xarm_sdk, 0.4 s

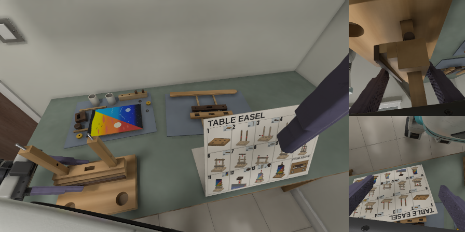R 252 -171 1222, 0 0 -100, 0 100 0, 128. L 243 338 883, 29 -77 -57, 94 35 1, 72. Base. Head 10 50. Camera 146 13 1364, 63 11 -77, 17 -99 0
right.set_servo_cartesian([252.1, -171.2, 1222.3, 179.9, 0.0, -180.0])
right.set_gripper_position(850)
left.set_servo_cartesian([243.5, 338.0, 882.6, 178.8, 55.0, 109.2])
left.set_gripper_position(476)
base.move(0.0, 0.0, 0.0)
head.move(9.9, 49.9)

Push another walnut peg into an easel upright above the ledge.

left.set_servo_cartesian([232.3, 367.5, 904.6, 178.8, 55.0, 109.2])
